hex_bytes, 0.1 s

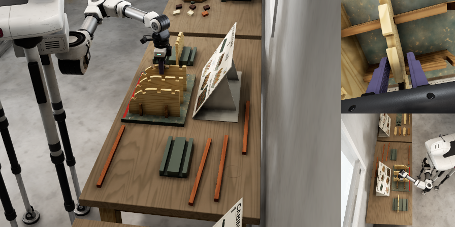R -68 1001 1730, 0 100 0, 17 0 99, 30. Base. Camera 1125, -2 58 81, 100 3 0

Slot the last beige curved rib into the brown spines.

801800773800800800A81800800800
